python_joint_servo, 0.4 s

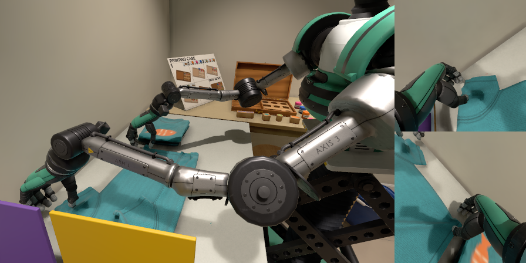R joints 53 8 -47 72 21 -66 25, 623 7 38, 0 0 -100, 95 30 0, 40, tips 15 19 124, 21 74 126, 4 75 126, -13 75 121, -27 77 109. L joints 52 26 -24 60 29 -61 9, 690 311 45, 0 0 -100, -100 -4 0, 40, tips 15 -19 125, 21 -74 125, 4 -74 125, -13 -75 121, -27 -77 109. Torso joints 236. Base. Camera 307 592 438, 17 -87 -47, -98 -22 5
right.servo_j([0.919, 0.139, -0.823, 1.255, 0.369, -1.151, 0.444])
right.gripper.move(0.040)
right.move_thumb(0.015, 0.019, 0.124)
right.move_index(0.021, 0.074, 0.126)
right.move_middle(0.004, 0.075, 0.126)
right.move_ring(-0.013, 0.075, 0.121)
right.move_little(-0.027, 0.077, 0.109)
left.servo_j([0.914, 0.453, -0.422, 1.050, 0.512, -1.060, 0.166])
left.gripper.move(0.040)
left.move_thumb(0.015, -0.019, 0.125)
left.move_index(0.021, -0.074, 0.125)
left.move_middle(0.004, -0.074, 0.125)
left.move_ring(-0.013, -0.075, 0.121)
left.move_little(-0.027, -0.077, 0.109)
torso.move(0.236)
base.move(0.000, 0.000, 0.000)

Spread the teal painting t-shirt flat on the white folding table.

right.servo_j([0.884, 0.159, -0.825, 1.298, 0.312, -1.130, 0.502])
left.servo_j([0.881, 0.474, -0.409, 1.063, 0.612, -0.994, 0.011])
left.move_index(0.021, -0.075, 0.125)
left.move_middle(0.004, -0.075, 0.125)
left.move_ring(-0.013, -0.075, 0.122)
